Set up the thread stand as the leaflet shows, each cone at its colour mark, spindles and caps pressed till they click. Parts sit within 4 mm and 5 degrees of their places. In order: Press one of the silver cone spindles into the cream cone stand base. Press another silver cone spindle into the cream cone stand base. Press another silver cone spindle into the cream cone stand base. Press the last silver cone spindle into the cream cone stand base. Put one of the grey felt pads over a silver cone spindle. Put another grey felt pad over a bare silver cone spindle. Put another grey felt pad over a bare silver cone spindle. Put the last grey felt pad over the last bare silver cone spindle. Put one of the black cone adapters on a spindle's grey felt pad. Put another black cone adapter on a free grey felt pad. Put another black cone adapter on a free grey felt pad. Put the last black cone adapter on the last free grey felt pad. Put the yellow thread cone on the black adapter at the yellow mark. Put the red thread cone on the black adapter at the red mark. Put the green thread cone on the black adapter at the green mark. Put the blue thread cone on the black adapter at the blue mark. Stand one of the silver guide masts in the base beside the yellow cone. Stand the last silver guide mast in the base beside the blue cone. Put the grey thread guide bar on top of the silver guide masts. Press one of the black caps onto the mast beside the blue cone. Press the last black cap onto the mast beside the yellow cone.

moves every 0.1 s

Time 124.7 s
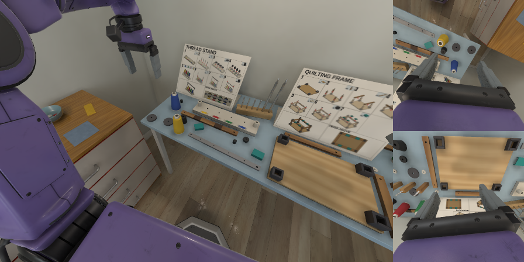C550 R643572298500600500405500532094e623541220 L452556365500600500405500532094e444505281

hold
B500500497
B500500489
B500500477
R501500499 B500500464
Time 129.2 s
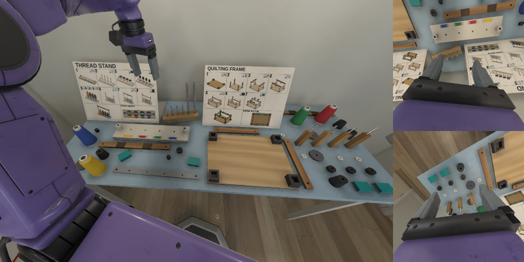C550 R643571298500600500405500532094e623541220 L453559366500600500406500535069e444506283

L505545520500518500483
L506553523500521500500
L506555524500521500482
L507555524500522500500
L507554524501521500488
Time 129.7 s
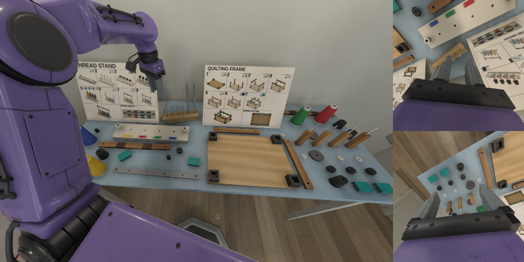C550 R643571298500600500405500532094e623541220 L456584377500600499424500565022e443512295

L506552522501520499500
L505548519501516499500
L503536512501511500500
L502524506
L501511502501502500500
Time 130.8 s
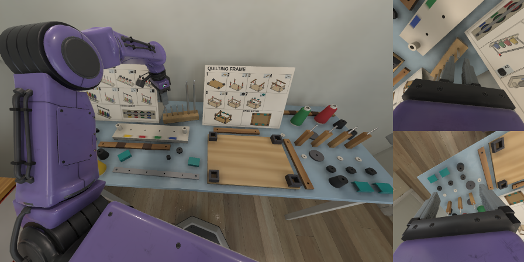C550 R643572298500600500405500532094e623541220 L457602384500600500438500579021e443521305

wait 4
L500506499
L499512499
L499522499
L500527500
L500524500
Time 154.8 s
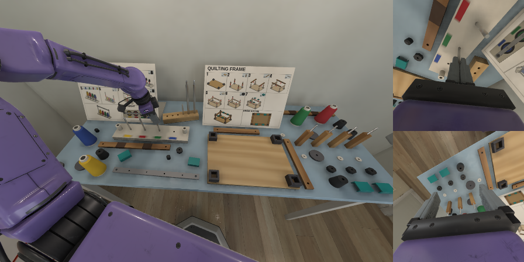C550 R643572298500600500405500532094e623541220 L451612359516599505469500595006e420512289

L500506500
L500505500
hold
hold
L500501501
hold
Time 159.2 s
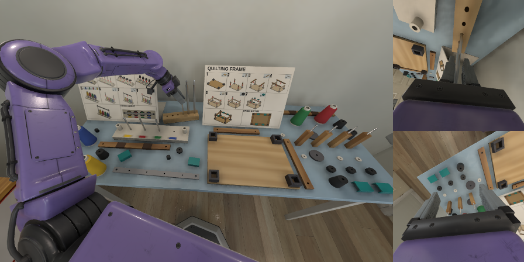C550 R643571298500600500405500532094e623541220 L481603387549587507485500599020e423529310

L500521500
L500522500
L500520500
L500514500
L500509500
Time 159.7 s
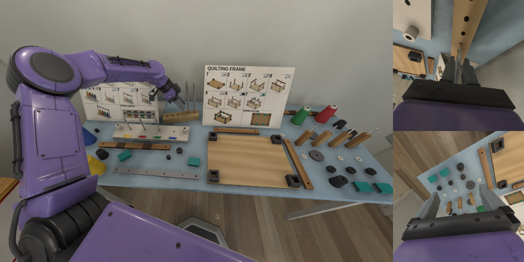C550 R643571298500600500405500532094e623541220 L481612387549587507485500599020e423532312

hold
hold
hold
L499500500500500500480
hold
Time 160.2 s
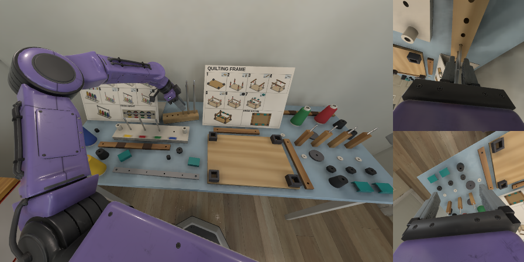C550 R643572298500600500405500532094e623541220 L481613387549587507485500599007e423533313

hold
hold
L500497500
L500490500
L500478500
L500466499
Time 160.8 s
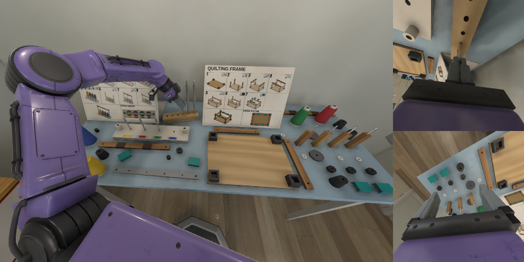C550 R643572298500600500405500532094e623541220 L481610387549587507485500599006e423531311

L498463494
L495469485
L490482471
L484495458
L480504448
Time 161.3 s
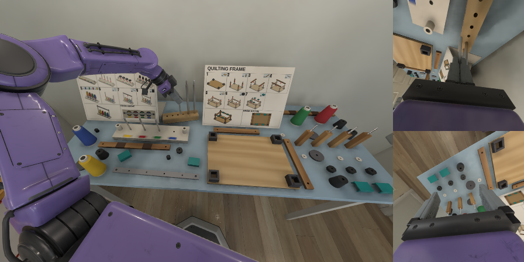C550 R643572298500600500405500532094e623540220 L478598378549587508485500599006e417523302

L479509444
L482512450
L487516462
L492518477
L496517489
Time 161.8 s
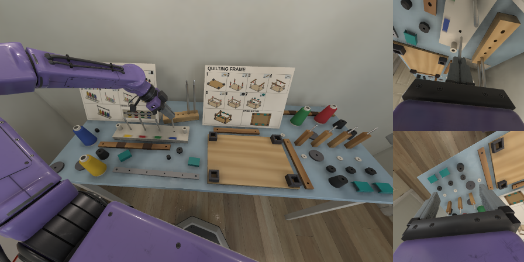C550 R643571298500600500405500532094e623541220 L470604359549587508485500599006e406520290

L498512496
hold
hold
hold
hold
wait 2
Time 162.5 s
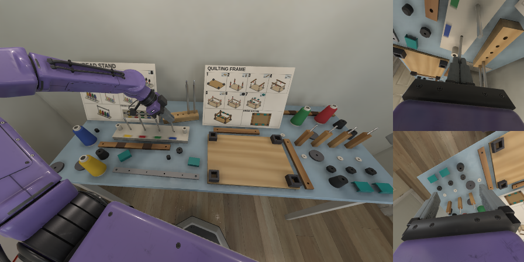C550 R643572298500600500405500532094e623541220 L470607358549587507485500599006e405520290

L501500500
L503501501
L504502501
L502504501
L501506500
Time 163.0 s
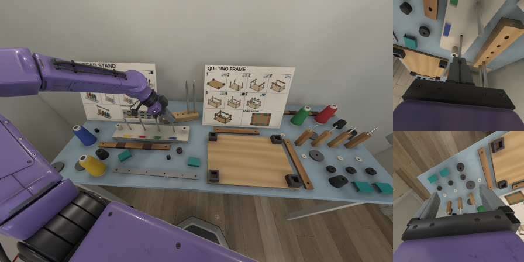C550 R643572298500600500405500532094e623541220 L471608358549587507485500599006e406520291

L500507500
L500507500
L500506500
L500506500
L500506500
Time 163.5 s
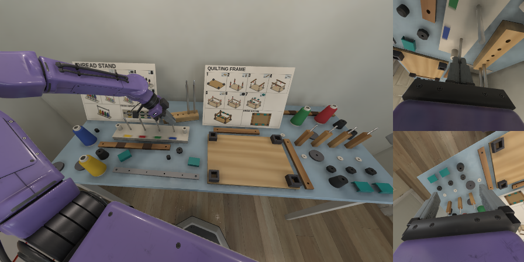C550 R643572298500600500405500532094e623541220 L471611358549587507485500599006e406521292

L500507500
L500507499
hold
L500505500
hold
L500500500
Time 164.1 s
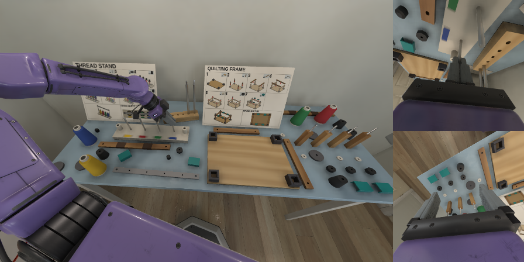C550 R643572298500600500405500532094e623541220 L471612359549587507485500599006e406522293

hold
hold
hold
hold
hold
L500501500500500500515
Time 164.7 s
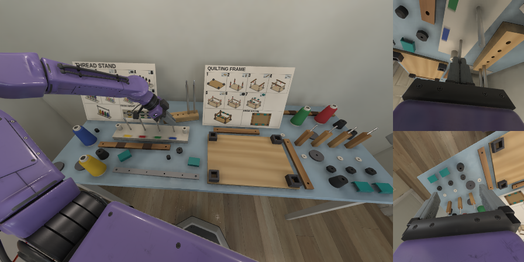C550 R643571298500600500405500532094e623540220 L471612358549587507485500599006e406522293

L500501500500500500513
hold
hold
L500496500
L500489499
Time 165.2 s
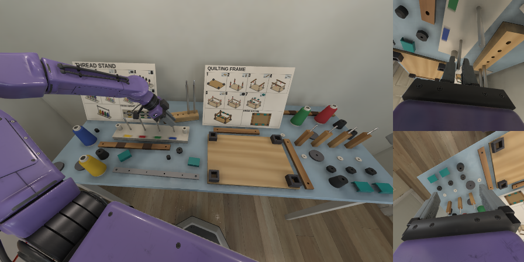C550 R643571298500600500405500532094e623540220 L471612358549587507485500599019e406522293

L500478499
L499467499500500500505
L493465498500500501531
L484476495499501504500e522476480
L476488493498501506518e556461479
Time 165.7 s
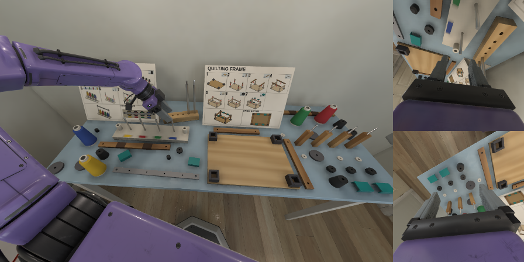C550 R643571298500600500405500532094e624540220 L467600357547588506486500599064e407516286

L474496494499501507500e562464482
L478499495500500506500e544478488
L485502497500500504500e520492494
hold
hold
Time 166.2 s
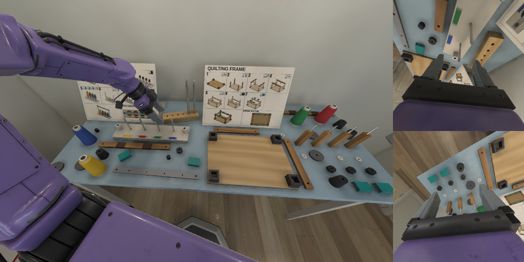C550 R643572298500600500405500532094e623541220 L460599355541591506486500599068e425507281

hold
hold
hold
hold
B500500503
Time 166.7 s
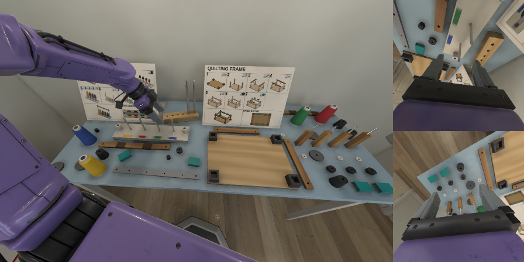C550 R643571298500600500405500532094e623540220 L460600355541591506486500599068e425507281

B500500513
B500500528
R499500501 L498500500 B500500542
R498499502 L497500500 B500500554
R498499502 B500500564
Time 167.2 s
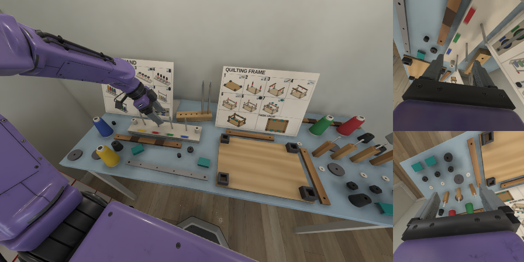C550 R643572298500600500405500532094e623540217 L459599355541591506486500599068e426507282

B500500571
L499500499e504498500 B500500575
R499500500 Le504498500 B500500576
B500500574
B500500569
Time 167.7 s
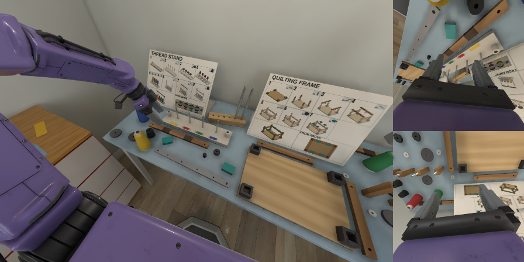C550 R642572298500600500405500532094e623540217 L459600355541591506486500599068e427506282

B500500561
B500500551
R501500499 L501499500 B500500539
L502499500 B500500525
R502500498
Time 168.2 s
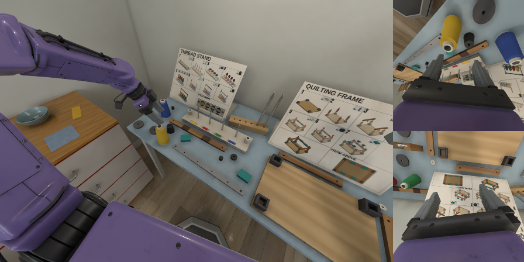C550 R643572298500600500405500532094e624540220 L459600355541591506486500599068e426506280

L502500500e497501501
Le497502500
R500500499
hold
hold
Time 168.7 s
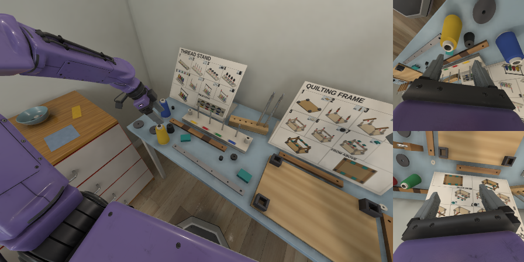C550 R643571298500600500405500532094e623540220 L460599355541591506486500599068e425507280

hold
hold
L492500504500500502500
L482500508499500504500
L467501516499500508500
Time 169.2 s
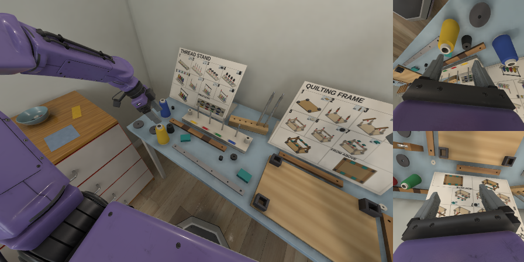C550 R643571298500600500405500532094e623541220 L457599356539592506486500599068e425507281

L456501521499501510500
L449501525499501512500
L447503525498501513500
L449509523498501514500
L453517521499501514500e509513526
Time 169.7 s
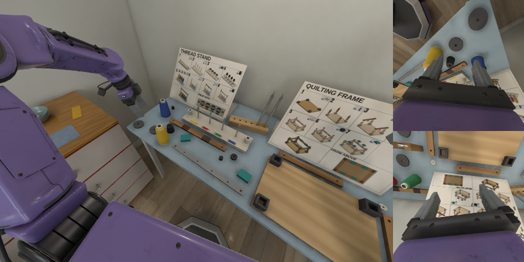C550 R643571298500600500405500532094e623541220 L433601368520598502488500599068e426511290

L458529519499500513500
L464538517499500513500
L470543514499500512500
L476540511499501510500
L485531507500501507500
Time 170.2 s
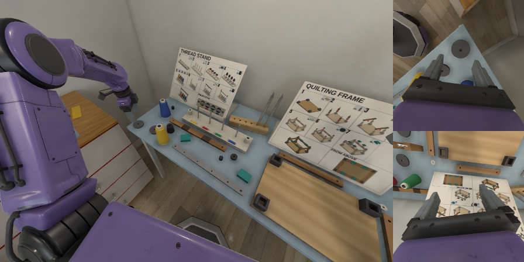C550 R643571298500600500405500532094e623540220 L419617374503600500489501599068e429519302

L493520503
L498510501
hold
hold
hold
L500504500
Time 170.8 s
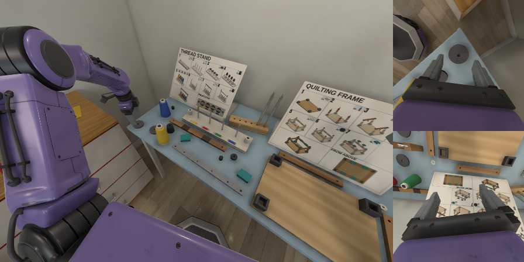C550 R643571298500600500405500532094e623540220 L417622375500600500489500599068e430522305

L500508500
L500516500
L499521500
L499523500
L499520500
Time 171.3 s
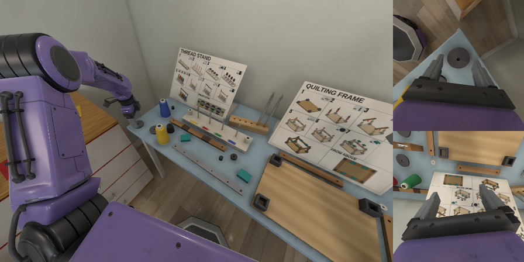C550 R643571298500600500405500532094e623540220 L417629375500600500489500599068e429525308

L500514500
L500509500
hold
hold
hold
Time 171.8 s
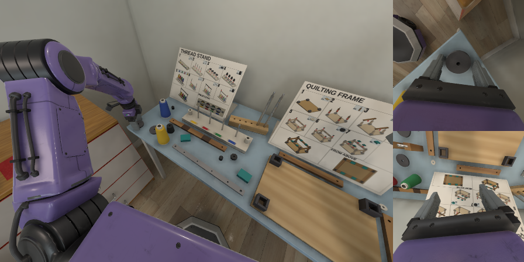C550 R643571298500600500405500532094e623540220 L417633375500600500489500599068e429527310

L500500500500500500460
L500500500500500500460
L500500500500500500460
L500500500500500500490
L501496500500500500490
L503490500500500500490
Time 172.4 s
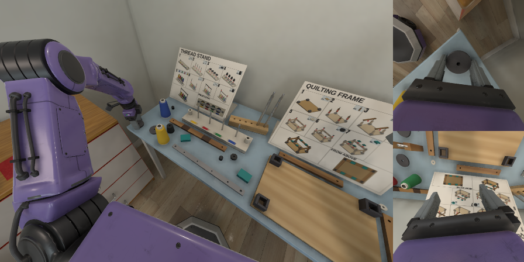C550 R643571298500600500405500532094e623540220 L417633375500600500489500599056e429527310

L513482500500501500500
L527474501500503500500
L541470501500504500500e523485490
L550469502500505500500e528486490
L555471502499506500500
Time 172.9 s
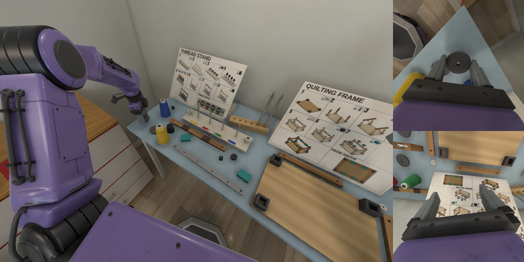C550 R643571298500600500405500532094e623540220 L430622375500600500493499600056e437521305

L557472503500506500500
L558474504500506499500
L558475504500506499500
L559477504499507499500
L559479505500507500500
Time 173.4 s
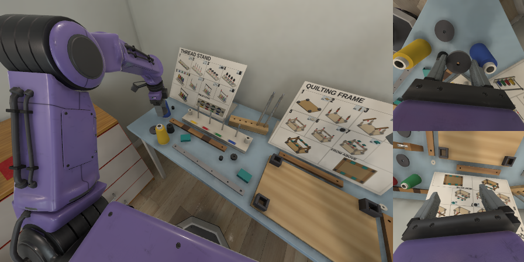C550 R643571298500600500405500532094e623540220 L457610377500600500504500600056e448518302

L560482506500508500500
L561484507500508500500
L562487508500508499500
L562489509500508499500e528518509
L558493509500508499500e528521510
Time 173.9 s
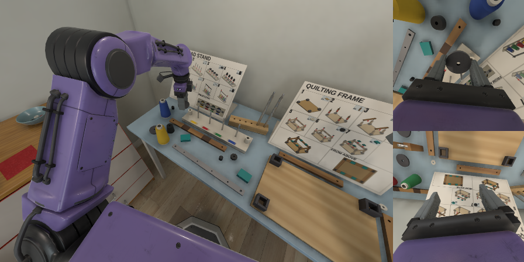C550 R643571298500600500405500532094e623540220 L485603380500600500516500599056e460523304

L552497508500507500500
L539502506500505500500
L522506504
L508507502501501499500
hold
